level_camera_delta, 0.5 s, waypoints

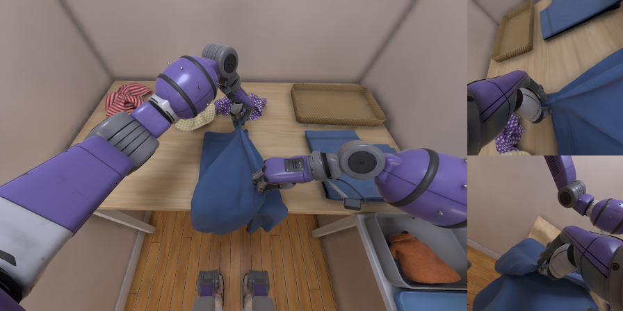R 77 423 169, -34 94 3, -94 -34 8, 0, tips 14 39 124, 23 51 125, 5 54 126, -10 43 55. L 9 434 419, -28 95 -11, -88 -30 -36, 0, tips 17 -44 122, 24 -57 126, 6 -53 124, -10 -43 56. Base. Head 0 57. Camera 1314, 0 84 54, 100 0 0

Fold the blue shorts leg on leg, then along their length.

R504504499500500500500t503522491i498489496m500490494r500500500 L502503500500500500500t500485493i497512495m500506496r500501501 B500500500 E500500
